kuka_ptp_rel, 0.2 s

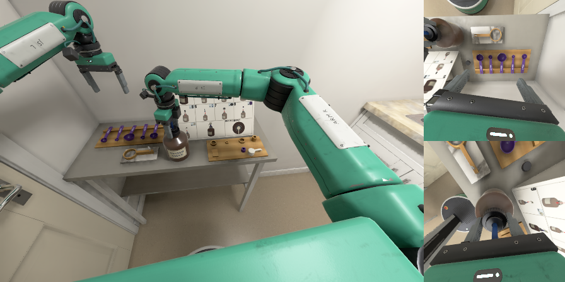R joints 97 7 -93 80 -83 89 5, 601 69 151, 0 0 -100, 92 -39 0, 54. L joints 105 33 -87 65 -83 105 -162, 719 278 293, 0 0 -100, 26 97 0, 110. Torso joints 636. Camera 136 -13 548, 68 -12 -72, -18 -98 0

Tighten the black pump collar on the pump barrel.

R: PTP_REL {A1 0.14, A2 0.01, A3 -0.37, A4 0.01, A5 0.20, A6 -0.34, A7 11.11}
R: GRIP(49.2)
